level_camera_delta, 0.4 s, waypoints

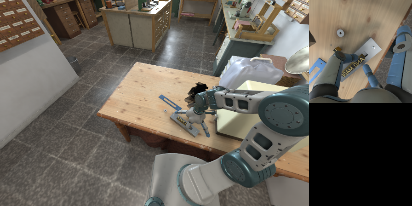R 241 658 336, 0 100 1, -69 1 -72, 26, tips 0 -22 157, 120 0 141, 0 22 157, -121 0 141. Camera 726, 0 79 61, 100 0 0

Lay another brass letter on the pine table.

R499500498499500500501t500500500i503500498m500500500r498500498
